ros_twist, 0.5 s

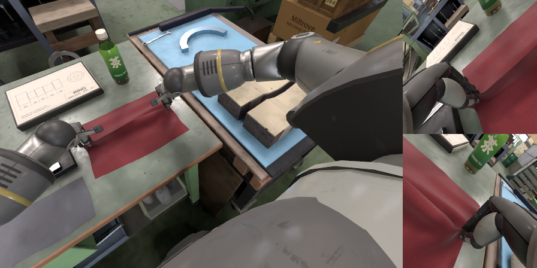R 659 -215 770, 1 0 -100, 100 -3 1, 0, tips 12 25 104, 15 37 104, 3 37 104, -10 39 103, -23 40 92. L 664 75 771, 1 0 -100, -100 2 -1, 0, tips 13 -29 105, 19 -39 104, 4 -39 105, -11 -38 102, -23 -40 92. Camera 191 -41 1307, 44 -32 -84, -59 -81 0

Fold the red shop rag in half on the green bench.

right_twist: {linear: {x: 0.017, y: 0.000, z: 0.038}, angular: {x: 0.00, y: 0.00, z: 0.00}}
right_gripper: {position: 0.000}
right_thumb: {thumb_x: 0.000, thumb_y: 0.000, thumb_z: 0.000}
right_index: {index_x: 0.000, index_y: 0.000, index_z: 0.000}
right_middle: {middle_x: 0.000, middle_y: 0.000, middle_z: 0.000}
right_ring: {ring_x: 0.000, ring_y: 0.000, ring_z: 0.000}
right_little: {little_x: 0.000, little_y: 0.000, little_z: 0.000}
left_twist: {linear: {x: 0.018, y: 0.002, z: 0.042}, angular: {x: 0.00, y: 0.00, z: 0.00}}
left_gripper: {position: 0.000}
left_thumb: {thumb_x: 0.000, thumb_y: 0.000, thumb_z: 0.000}
left_index: {index_x: 0.000, index_y: 0.000, index_z: 0.000}
left_middle: {middle_x: 0.000, middle_y: 0.000, middle_z: 0.000}
left_ring: {ring_x: 0.000, ring_y: 0.000, ring_z: 0.000}
left_little: {little_x: 0.000, little_y: 0.000, little_z: 0.000}
